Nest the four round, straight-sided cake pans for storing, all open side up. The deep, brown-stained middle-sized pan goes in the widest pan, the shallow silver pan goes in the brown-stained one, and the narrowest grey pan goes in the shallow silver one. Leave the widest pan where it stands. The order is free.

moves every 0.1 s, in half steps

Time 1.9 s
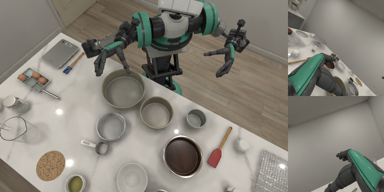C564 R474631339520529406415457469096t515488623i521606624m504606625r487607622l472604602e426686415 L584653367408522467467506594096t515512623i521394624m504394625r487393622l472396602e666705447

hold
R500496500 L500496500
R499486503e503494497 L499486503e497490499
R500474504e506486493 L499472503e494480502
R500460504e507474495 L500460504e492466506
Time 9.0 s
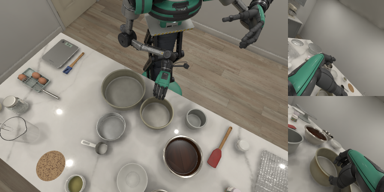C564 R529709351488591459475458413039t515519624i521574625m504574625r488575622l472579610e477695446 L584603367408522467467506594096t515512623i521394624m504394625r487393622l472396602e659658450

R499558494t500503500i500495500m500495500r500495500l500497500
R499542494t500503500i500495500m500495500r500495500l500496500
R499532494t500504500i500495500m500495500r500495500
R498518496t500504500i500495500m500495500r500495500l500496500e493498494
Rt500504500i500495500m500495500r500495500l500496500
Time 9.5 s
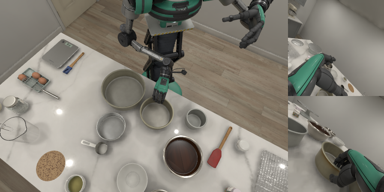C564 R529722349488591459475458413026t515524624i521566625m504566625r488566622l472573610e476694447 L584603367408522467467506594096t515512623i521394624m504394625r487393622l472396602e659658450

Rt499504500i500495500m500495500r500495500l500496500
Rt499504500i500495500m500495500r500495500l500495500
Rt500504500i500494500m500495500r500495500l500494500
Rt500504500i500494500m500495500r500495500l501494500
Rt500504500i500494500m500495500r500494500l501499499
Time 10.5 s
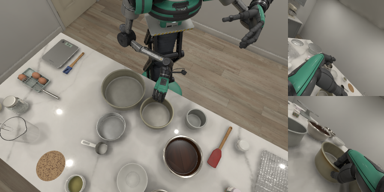C564 R529722349488591459475458413003t515534625i521553626m504551625r487554622l473566609e476694446 L584603367408522467467506594096t515512623i521394624m504394625r487393622l472396602e659658450

Rt505536481i498477489m501492495r501495498l500499500
Rt505539479i499479489m501492495r501494497
Ri500478489r501494497
Rm500493496l500499500
hold
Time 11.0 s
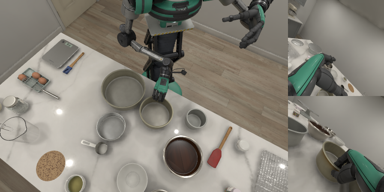C564 R529722349489591460474458413000t516537623i521550625m505549623r487552621l472565609e476694446 L584603367408522467467506594096t515512623i521394624m504394625r487393622l472396602e659658450

hold
R500470500
R500438500
R500408500l501499500
R498396501
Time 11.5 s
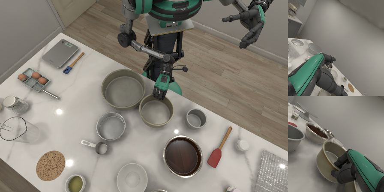C564 R529712349489591460474458413000t516537623i521550625m505549623r487552621l472564609e477694445 L584603367408522467467506594096t515512623i521394624m504394625r487393622l472396602e659658450

R488388507499504503500e514502477
R474396516499512503500e515502478
R451430528498524501500e504502500
R429468542498534501500
R417494549501540502500
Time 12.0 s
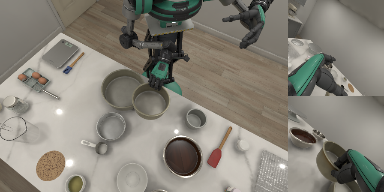C564 R520691354483591462462458417000t516537623i521550625m505549623r487552621l473564609e479695444 L584604367408522467467506594096t515512623i521394624m504394625r487393622l472396602e659658450

R413500551501540502500
R413502551499542503500e492498551
R415504550499542503500e498496557
R415504550499542503500e506496559
R417504549499540503500
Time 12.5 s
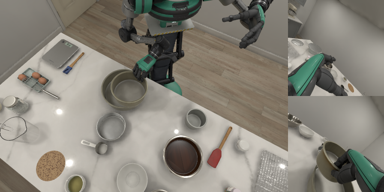C564 R497692368471591470436458435000t516537623i521550625m505549623r487552621l473564609e477694458 L584603367408522467467506594096t515512623i521394624m504394625r487393622l472396602e659658451

R427504542501534502500
R443502533501528502500
R467500519499518503500
R488500507
hold
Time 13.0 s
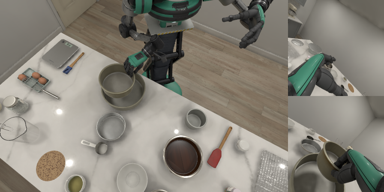C564 R485692375466591476424458450000t516537623i520550625m505549623r487551621l473564609e477693464 L584603367408522467467506594096t515512623i521394624m504394625r487393622l472396602e659658450

hold
hold
R504518498504500498500
R507540495507500495500
R507564495505500496500t503536480m500493496r501496499l500499500
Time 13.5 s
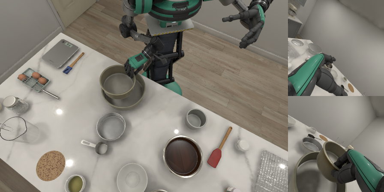C564 R486695374467592478424460449000t516537623i521550625m505549623r487551621l473564609e478693464 L584603367408522467467506594096t515512623i521394624m504394625r487393622l472396602e659658450

R506578498501500497500
R503582501e486490523
R501574502e475492508
R501558502e477494501
R500542500
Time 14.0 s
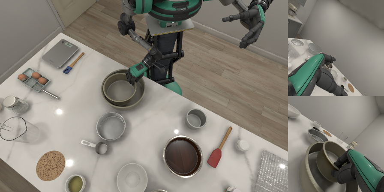C564 R486716374469593479423463448000t516537623i521550625m506549623r488551622l473563609e474691468 L584603367408522467467506594096t515512623i521394624m504394625r487393622l472396602e659658450

R500528500
R501522502
hold
R501502502
R500498500
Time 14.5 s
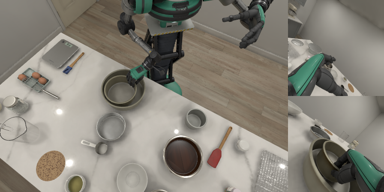C564 R486721374469593479423463448000t516537623i521550625m506549623r488551622l473563609e474691469 L584603367408522467467506594096t515512623i521394624m504394625r487393622l472396602e659658450

Rm499492495r501495498l500499500
hold
hold
R500498500500500500500t501520492i499488495m501496498r500498499
Rt501500500i500499500m501500500r500501500l500501500
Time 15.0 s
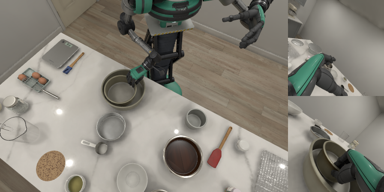C564 R486721374469593480423463448000t516537623i520550625m504548623r488551621l472562609e474691469 L584603367408522467467506594096t515512623i521394624m504394625r487393622l472396602e659658450

Rt500499500i500501500m501501500l500502500
Rt500499500i500501500m500502500r500502500l500503500
Rt500500499i500503500m501503500r500503500l500503500
Rt500500499i500503499m501504500r500504500l500503500
Rt500495499i500514498m500511501r500511500l500508500
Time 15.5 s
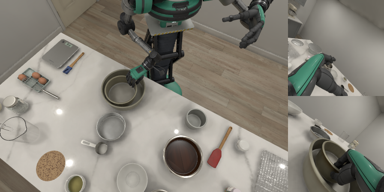C564 R486721374469593480423463448005t516532624i520553626m505551623r488554621l472565609e474691469 L584603367408522467467506594096t515512623i521394624m504394625r487393622l472396602e659658450

Rt499487500i501519498m499514501l500513500
Rt499485501i501519500m499515502r500513500l501513500
Rt500491501m499513501r500511500
Rt500498501i500504501r499509500l500503500
Rt500501500l500499500
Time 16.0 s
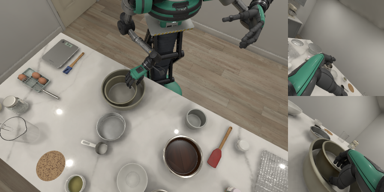C564 R486721374469593479423463448039t515519624i521574625m504572625r488572622l473580609e474691469 L584603367408522467467506594096t515512623i521394624m504394625r487393622l472396602e659658450

Rl499497500
Rm500501500r500501500l500496500
R501486502
R503460501
R502432499
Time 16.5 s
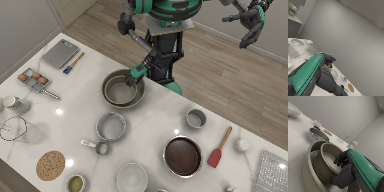C564 R487717374469593479423463448039t515520624i521574626m504574625r487574622l473576609e474691469 L584603367408522467467506594096t515512623i521394624m504394625r487393622l472396602e659658450

R499410494e503508477
R490412472496498500500e502510460
R476436439492496497500e500512445
R463462414489496496500e498510440
R458478403488496497500e495506439
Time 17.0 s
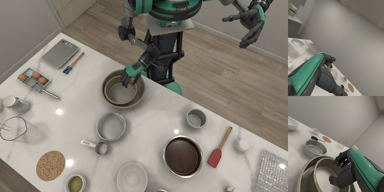C564 R483700363471592475423462448039t515520624i521574626m504574625r487574622l473576609e475694458 L584604368408521467467506594096t515512623i521394624m504394625r487393622l472396602e659658450

R455486400489496494500e495504439
R454492398489496490500e495502439
R454498398493496483500e498498435
R454504398496496476500e500494430
R455512400500496470500
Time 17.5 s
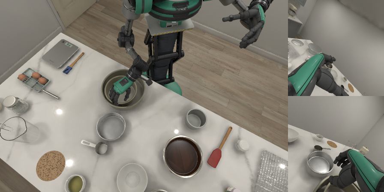C564 R472698337484593468420469448039t515520624i521574626m504574625r487574622l473576609e475694441 L584603367408521467467506594096t515512623i521394624m504394625r487393622l472396602e659658450

R456520403505496465500
R458530407507496465500
R459542409505496467500
R463550420504496474500
R471550436503498481500
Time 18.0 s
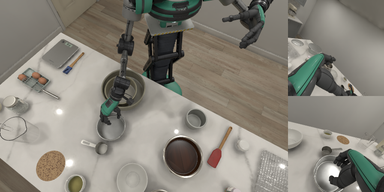C564 R462707314512596474417495444039t515520624i521574626m504574625r487574622l473576609e476689422 L584603367408522467467506594096t515512623i521394624m504394625r487393622l472396602e659658450

R481536460502500488500
R491518484
hold
hold
R500500500
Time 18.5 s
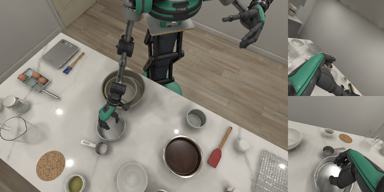C564 R460711309517595474417500444039t515520624i521574626m504574625r487574622l473576609e476688418 L584603367408522467467506594096t515512623i521394624m504394625r487393622l472396602e659658450

R499514498t500494500i500505500m500506500r500506500l500506500
R499538498t500489500i500511500m500511500r500511500l500512500
R500560500t500487500i500513500m500513500r500513500l500512500
R501570502
R501564502
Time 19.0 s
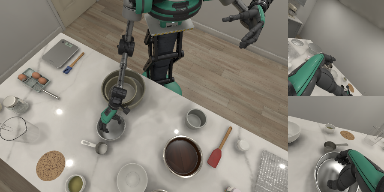C564 R460722308517595475417500444064t515508624i521587626m504587625r487587622l472589609e477688420 L584604367408522467467506594096t515512623i521394624m504394625r487393622l472396602e659658450

R501552502l500501500
R500532500
hold
hold
hold
R500500500t498489500i500502501m500515500r500511500l500512495
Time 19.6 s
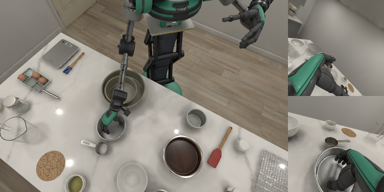C564 R460729308517595474417500444067t515506624i521588626m504588625r487588622l472590609e478689421 L584603367408522467467506594096t515512623i521394624m504394625r487393622l472396602e659658450

Rt497482498i501517497m500518499r499517498l500510496
Rt497477496i501517497m500518499r499517497l499507497
Rt497479493i501517496m500513499r499516496l497506497
Rt498482492i501517494m500509499r500511497l497506497
Rt499483491i501516493m500511498r500509498l498506497
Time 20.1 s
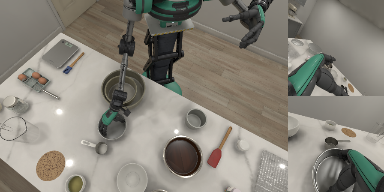C564 R460729308517595474417499444096t510485621i522608622m504608625r487609619l470602604e478689421 L584603367408522467467506594096t515512623i521394624m504394625r487393622l472396602e659658450

Rt500481490i502516492m499515496r499512496l499506496
R500498500t502480489i502516492m499517494r499514494l499505496
Rt504478488i502516491m498518493r498516492l499505496
R500500500500500500500t505476488i503515491m498517493r498516491l498505496
Rt506473486i504514491m498515493r497515491
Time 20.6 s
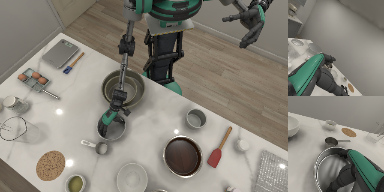C564 R460729308517595475417500444096t510492624i522616620m504618623r487619616l469607601e478689420 L584603367408522467467506594096t515512623i521394624m504394625r487393622l472396602e659658450

hold
R499496498
R499474498e489498500
R500444500
R498412501
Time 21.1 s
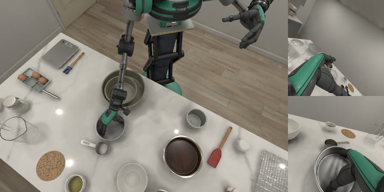C564 R460724308517595475417500444096t511495625i522619618m504622622r487621615l468609599e476689420 L584604367408522467467506594096t515512623i521394624m504394625r487393622l472396602e659658450

R500394504500498500500
R503392518500492500500
R506406539500482500500
R510442563500472500500
R514478583502464499500
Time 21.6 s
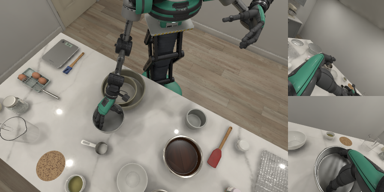C564 R461701315519595476424499435096t512495625i522619618m504622622r487621615l468609599e472689423 L584604367408521467467506594096t515512623i521394624m504394625r487393622l472396602e659658450

R515498591502460499500
R513500592500460500500
R515500591500460500500
R516502593502460499500
R516502593502460499500
